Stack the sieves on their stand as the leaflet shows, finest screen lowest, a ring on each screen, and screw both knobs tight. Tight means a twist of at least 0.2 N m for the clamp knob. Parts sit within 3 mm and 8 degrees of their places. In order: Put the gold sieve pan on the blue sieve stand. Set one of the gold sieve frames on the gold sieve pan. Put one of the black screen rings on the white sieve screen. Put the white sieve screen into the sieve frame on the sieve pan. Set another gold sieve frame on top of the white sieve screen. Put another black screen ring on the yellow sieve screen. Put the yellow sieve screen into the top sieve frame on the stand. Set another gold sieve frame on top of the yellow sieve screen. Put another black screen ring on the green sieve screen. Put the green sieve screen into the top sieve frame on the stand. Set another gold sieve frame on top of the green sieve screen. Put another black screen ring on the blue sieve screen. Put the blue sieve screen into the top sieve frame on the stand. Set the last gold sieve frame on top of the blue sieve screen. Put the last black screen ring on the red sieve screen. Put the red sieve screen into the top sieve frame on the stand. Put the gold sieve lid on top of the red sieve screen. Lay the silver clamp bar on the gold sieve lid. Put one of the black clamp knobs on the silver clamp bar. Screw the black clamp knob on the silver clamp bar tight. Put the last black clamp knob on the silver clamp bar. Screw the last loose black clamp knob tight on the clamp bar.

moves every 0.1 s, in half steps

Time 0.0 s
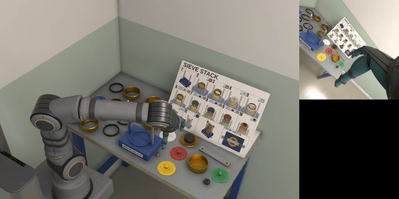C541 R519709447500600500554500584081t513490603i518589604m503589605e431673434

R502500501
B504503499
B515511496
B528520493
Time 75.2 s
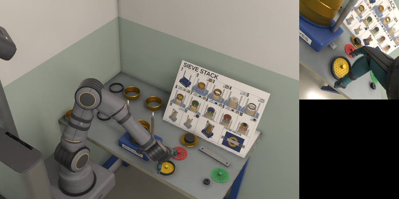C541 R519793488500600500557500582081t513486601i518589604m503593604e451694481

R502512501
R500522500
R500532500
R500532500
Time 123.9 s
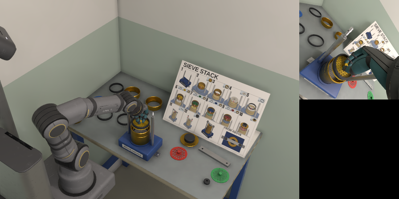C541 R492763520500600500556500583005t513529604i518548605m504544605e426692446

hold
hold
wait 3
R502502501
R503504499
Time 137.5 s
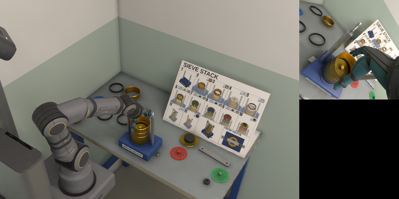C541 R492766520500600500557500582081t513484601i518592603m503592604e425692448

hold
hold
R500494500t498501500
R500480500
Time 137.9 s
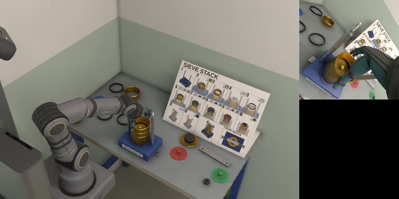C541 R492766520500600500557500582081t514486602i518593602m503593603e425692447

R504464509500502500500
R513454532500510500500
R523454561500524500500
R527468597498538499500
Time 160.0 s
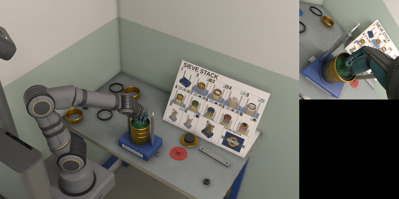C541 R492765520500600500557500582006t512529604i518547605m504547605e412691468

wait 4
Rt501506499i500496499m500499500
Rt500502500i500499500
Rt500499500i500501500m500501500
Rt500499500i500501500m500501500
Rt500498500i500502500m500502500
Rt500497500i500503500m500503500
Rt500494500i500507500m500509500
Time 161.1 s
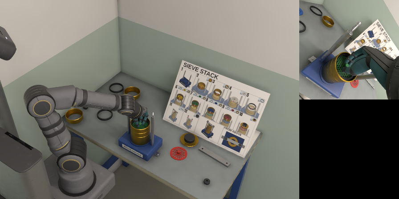C541 R492766520500600500557500582011t512526605i518549605m504549605e412691468

Rt500495500i500507500
Rt500498500
hold
R502496501
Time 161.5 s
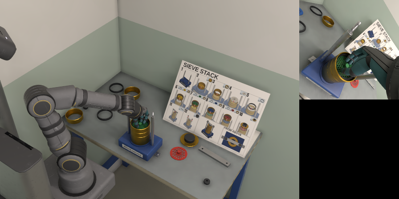C541 R492766520500600500557500582022t512522605i518556605m504557605e413691468

R502482501
R503466507t500498500i500503500m500502500
R506452525t500492500i500508500m500508500
R511450551t500487500i500513500m500513500
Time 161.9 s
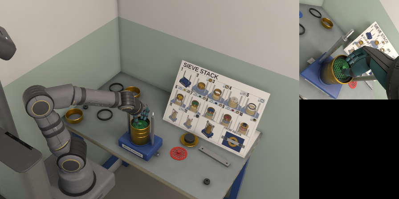C541 R492761521500600500557500582030t512518605i518561605m504561605e411692468

R515464587500498500500t500483500i500517500m500517500e536492522
R516484615t500481500i500518500m500518500
R510504636500500500500t501481499i500518500m500518500
R501518642t501482497i500517497m500518498
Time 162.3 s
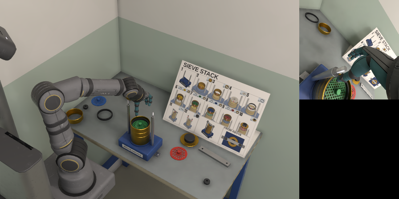C541 R494759538500600499556501583075t513496605i518584606m504583606e419690472

R491526640501504498500t500484495i500515495m500516496
R484528636
R477528636506504499500t500494497i500508496e638510508
R474528641507504500500i500504497e640522525
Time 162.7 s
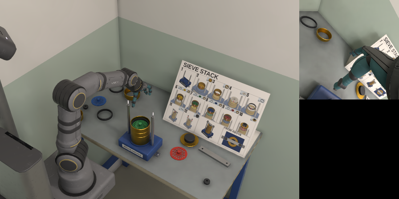C541 R492763557500600498558502581081t513483600i518593603m503596602e436689473

R469536645506504499500e623534555
R467546644504506498500i500503498e601544584
R465552643i500503498
R465556640501506498500i500503498
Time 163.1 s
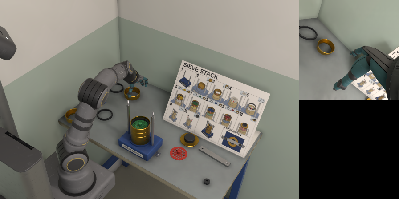C541 R487769579499600500560501580081t513483600i518592603m503596602e454695483

R465560636501506498500i500503498
R466566632501506498500i500503498
R471570616501506498500i500503498
R473572596i500503498
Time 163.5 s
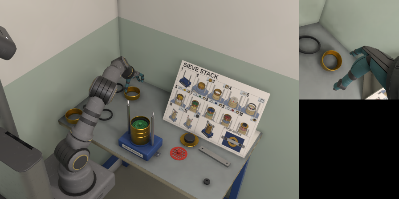C541 R482778599499600500563501578081t513483600i518592603m503596602e459706500

R481564568i500504498
R488552546
R493536526
R497522512501500498500i500503498
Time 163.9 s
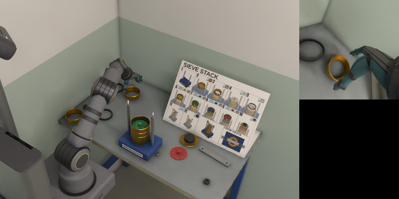C541 R480786606500600500563500578081t513483600i517593603m503596602e459714509

Ri500503498
Ri500503498
hold
hold
hold
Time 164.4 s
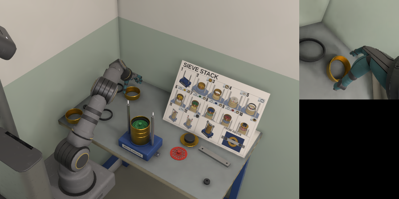C541 R480787606500600500563500577081t513483600i517593603m503596602e459714510

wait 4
R501512498
R500526500
R500538500
R500542500
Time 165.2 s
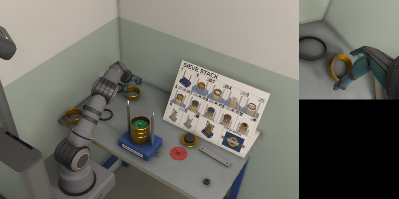C541 R480791606500600500563500577081t513483600i517593603m503596602e459715511

R501536498
R501528498
hold
hold
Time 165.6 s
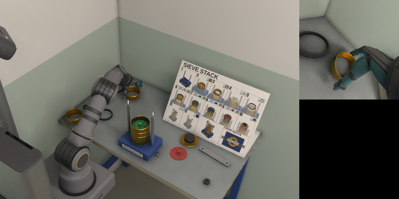C541 R480795606500600500563500577081t513483600i517593603m503596602e459717512

hold
Rt500503502i500496502m500497502
Rt500508504i500489503m500491504
Rt500513504m500487503
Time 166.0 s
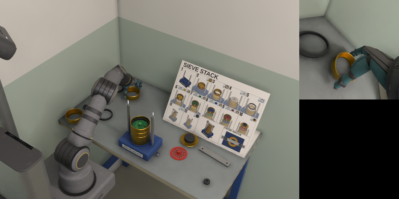C541 R480795606500600500563500577081t513487602i517586605m504591605e459717512

Rt500514503i500501500m500487502
Rt500502501i500499500m500501500
Rt500506502i500490502m500502500
Rt500513503i500480503m500498501
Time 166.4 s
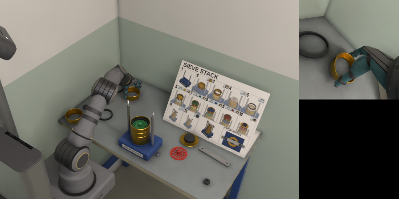C541 R480795606500600500563499577081t513489603i518585606m503587605e459717512

Ri500485502
Rt501518504i499488502
Ri499489501m500499500
Ri499489501
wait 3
R501500498
R501496498
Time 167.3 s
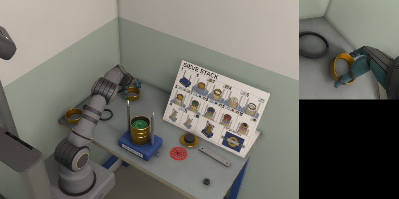C541 R480795606501600501563499577081t512489603i518584606m503584606e459716512

R501490498
R500478500
R500466496
R503448483t502519504i499489501m500499500
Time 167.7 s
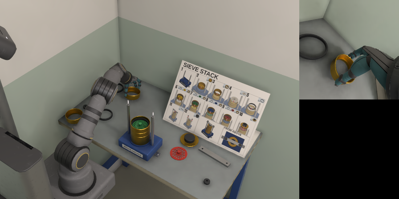C541 R480791606500600500563499577074t513495605i517578607m503584606e459716512

R509434466t501521503i499487500m500495500
R517420438500498500500t500513501i500494498m500496500e504440432
R523412410t499509500i501496498m500496500
R500502500500500500500t499487497i501514498m500500499
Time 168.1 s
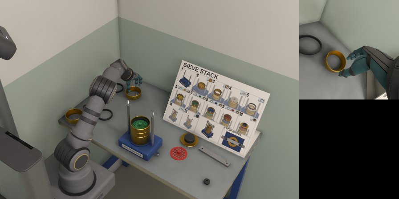C541 R482780597500600501563499578048t513513607i517567606m504579606e459708503

R492528528t499485498i501510499
Rt500496500i500502500m500498500
Rt500512501i500489500m500494500
Rt501520501i500487500m500493500
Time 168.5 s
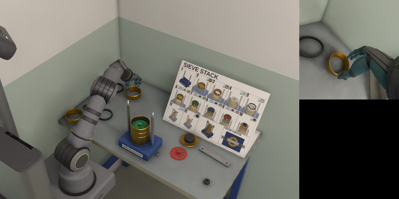C541 R480785603500600500563500577052t513509607i518569606m504576605e459711507

hold
Rt500488498i500512499m500504500
Rm500505500
Ri500512499
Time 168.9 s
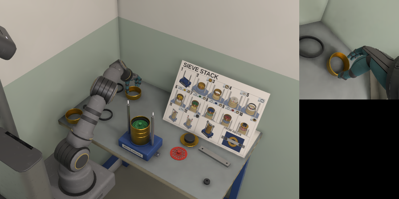C541 R480785603500600500563499578060t513504606i518577606m504578605e459711507

hold
Rt500496499i500502500m500502500
R502502508t500492499i500507500m500507500
R503504521t500488498i500512498m500512499
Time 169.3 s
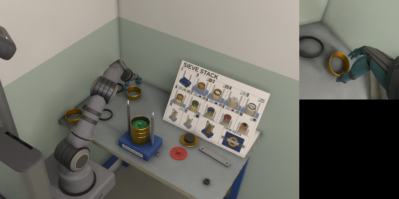C541 R481785603500600500563499577074t513496604i518583605m503582605e459711507

R504508528t500484495i500515495m500516496
R504508528
R503510518500502500500
R504508509
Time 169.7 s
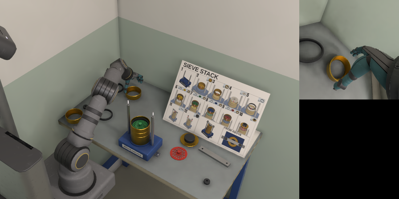C541 R481787607500600500564500577081t513483600i518595601m503596602e460715510

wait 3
R500500500
hold
hold
R501512498
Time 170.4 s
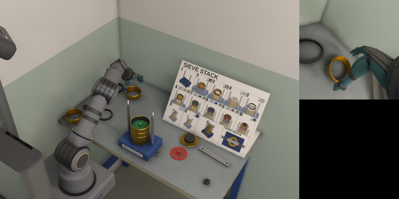C541 R481787607500600500564500577081t513482600i518596600m503596601e459715511

R501526498
R501538498
R501542498
R503536499
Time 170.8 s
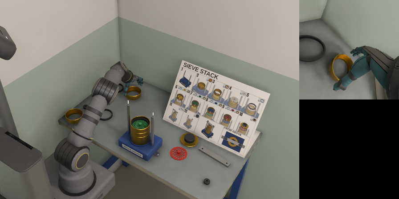C541 R481792607500600500564500577081t513482600i518596600m503596601e459717512

R500526500
R500516500
hold
hold
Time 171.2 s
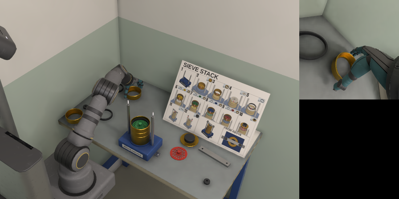C541 R481796607500600500564500577081t513482600i518596600m503596601e459718513

Rt500503502i500497502m500497502
Rt500508504i500492504m500492504
Rt500512505i500488505m500488504
Rt500512503i500488503m500488502
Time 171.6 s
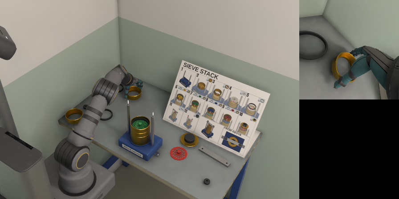C541 R481796607500600500564500577081t513489603i518589604m503590605e459718513

Rt500511502i500491502m500494501
Rt500498499i499500500m500501500
Rt500505502i500494502m500498501
Rt500513503i500487502m500494500
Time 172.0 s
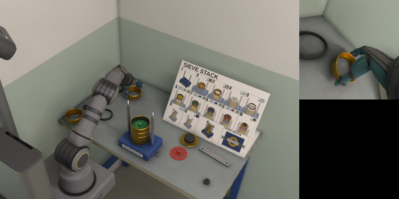C541 R481796607500600500564500577081t513491603i518586605m503586606e459718513

Rt500522503i500483502m500492500
Ri499485502
Rt501523503i499485502m500493500
hold
Rt501521503
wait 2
R501498498
R501496498
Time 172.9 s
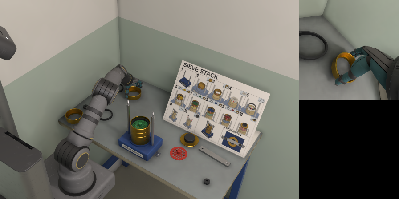C541 R481795607500600500564500577079t513492604i518584605m503584605e459718513

R501492498
R501486498
R500476500
R502464497
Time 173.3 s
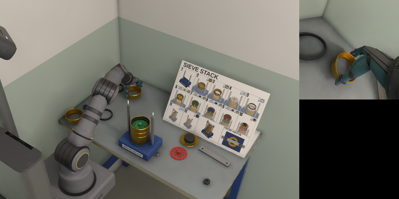C541 R481793607500600500564500577079t513492604i518584605m503584605e459717513

R505448484
R509432466500498500500
R515418434
R520412407500496500500
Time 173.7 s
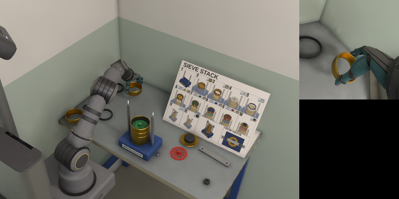C541 R482784602500600501563499577079t513492604i518584605m503584605e459712508

R525414384
R527420373499496502500
R529426365499496502500
R530432361
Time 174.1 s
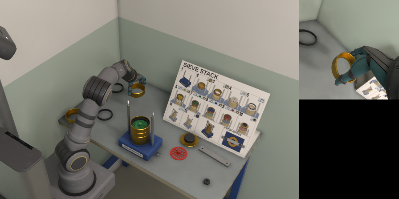C541 R486771583500600501562499579079t513492604i518584605m503584605e456699491

R529436358497496501500
R529440358497496501500
R529444358497496501500
R528450360497496501500
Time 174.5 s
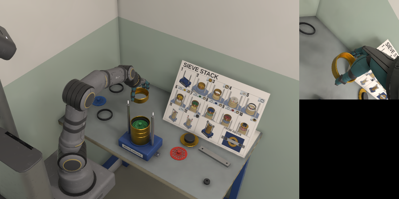C541 R491762561500600501560500580079t513492604i518584605m503584605e443690475

R528452360497496501500
R526452359498496499500t499521503m501492500
R521452356501494498500
R514456356503494499500
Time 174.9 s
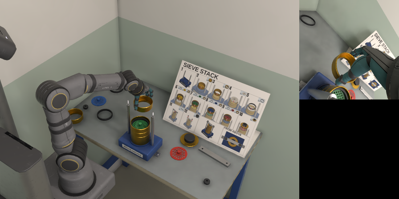C541 R495756540500600499558500581079t512492604i518583605m504584605e423689472

R499474368
R486492386502496501500
R480508415
R479516442e459512494
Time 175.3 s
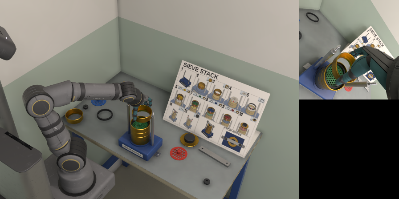C541 R493754523501600501557499582079t512492604i518583605m504584605e411692468

R487516468t502521503e477508500
R493514484
hold
hold
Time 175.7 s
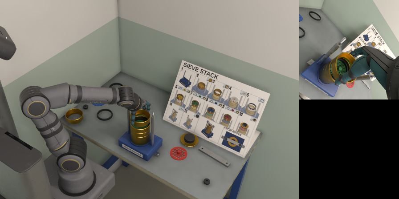C541 R492756520500600500557500582079t513492604i518583605m504584605e408692468

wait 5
R502500501
hold
hold
R503502502
R502504504
R504508505
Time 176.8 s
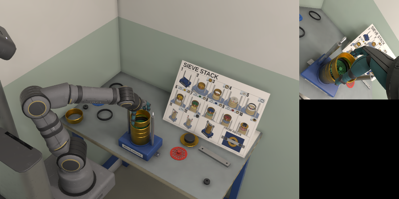C541 R492757520500600500557500582079t513492604i518583605m504584605e409692468

R502510504
R502514501
R502514501
R502516501
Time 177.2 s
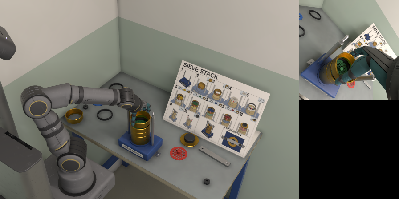C541 R492759520500600500557500582079t513492604i518583605m504584605e410692468

R502514501
R502512501
hold
hold
hold
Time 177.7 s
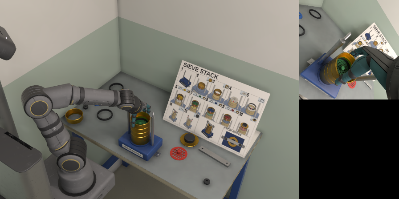C541 R492760521500600500557499582081t513491604i518584605m503584606e410692468

Rt500516503i499489502m500494501
Rt500505501i500496501m500498500
Rt500499500i500501500m500501500
Rt500499500i500501500m500501500
Rt500499500i500502500m500502500
Rt500499500i500502500m500503500
Rt500497499i500505499m500506499
Rt500496497i499506497m500507498
Rt500496497i499505497
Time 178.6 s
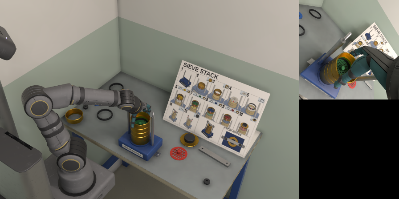C541 R492760521500600500557500582081t513486602i518590604m503591605e410692468

Rt500499499i499506497
Rt500502500i500505496
Rt500502502i500503498
Ri500500499
